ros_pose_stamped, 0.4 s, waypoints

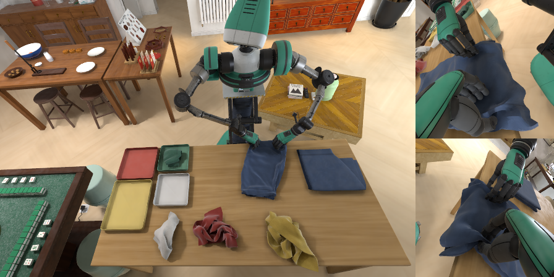R 358 27 29, 1 5 -100, 18 98 5, 3, tips 14 43 123, 20 61 125, 4 61 126, -13 54 121, -28 56 109. L 360 207 18, 1 -3 -100, -14 99 -3, 41, tips 15 -18 125, 21 -75 125, 4 -74 125, -12 -75 122, -27 -77 109. Base. Camera 1131 -152 1108, -61 -8 -79, -1 100 -9
right_pose: {position: {x: 0.3582, y: 0.0268, z: 0.0286}, orientation: {x: 0.089, y: 0.996, z: 0.024, w: 0.002}}
right_gripper: {position: 0.0027}
right_thumb: {thumb_x: 0.0144, thumb_y: 0.0433, thumb_z: 0.1231}
right_index: {index_x: 0.0203, index_y: 0.0614, index_z: 0.1254}
right_middle: {middle_x: 0.0042, middle_y: 0.0606, middle_z: 0.1255}
right_ring: {ring_x: -0.0127, ring_y: 0.0544, ring_z: 0.1213}
right_little: {little_x: -0.0278, little_y: 0.0560, little_z: 0.1090}
left_pose: {position: {x: 0.3598, y: 0.2072, z: 0.0176}, orientation: {x: -0.070, y: 0.997, z: -0.015, w: 0.003}}
left_gripper: {position: 0.0415}
left_thumb: {thumb_x: 0.0154, thumb_y: -0.0179, thumb_z: 0.1245}
left_index: {index_x: 0.0211, index_y: -0.0747, index_z: 0.1253}
left_middle: {middle_x: 0.0040, middle_y: -0.0742, middle_z: 0.1250}
left_ring: {ring_x: -0.0122, ring_y: -0.0749, ring_z: 0.1215}
left_little: {little_x: -0.0272, little_y: -0.0771, little_z: 0.1094}
base: {forward: 0.0000, left: 0.0000, turn_left: 0.000}

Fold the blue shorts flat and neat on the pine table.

right_pose: {position: {x: 0.3587, y: 0.0270, z: 0.0286}, orientation: {x: 0.089, y: 0.996, z: 0.023, w: 0.002}}
right_gripper: {position: 0.0000}
right_thumb: {thumb_x: 0.0176, thumb_y: 0.0651, thumb_z: 0.1131}
right_index: {index_x: 0.0199, index_y: 0.0469, index_z: 0.1201}
right_middle: {middle_x: 0.0046, middle_y: 0.0525, middle_z: 0.1223}
right_ring: {ring_x: -0.0117, ring_y: 0.0521, ring_z: 0.1198}
right_little: {little_x: -0.0279, little_y: 0.0570, little_z: 0.1090}
left_pose: {position: {x: 0.3596, y: 0.2074, z: 0.0135}, orientation: {x: -0.070, y: 0.997, z: -0.017, w: 0.002}}
left_gripper: {position: 0.0181}
left_thumb: {thumb_x: 0.0150, thumb_y: -0.0257, thumb_z: 0.1247}
left_index: {index_x: 0.0211, index_y: -0.0668, index_z: 0.1254}
left_middle: {middle_x: 0.0040, middle_y: -0.0660, middle_z: 0.1251}
left_ring: {ring_x: -0.0121, ring_y: -0.0663, ring_z: 0.1215}
left_little: {little_x: -0.0273, little_y: -0.0701, little_z: 0.1095}
base: {forward: 0.0001, left: -0.0001, turn_left: 0.000}
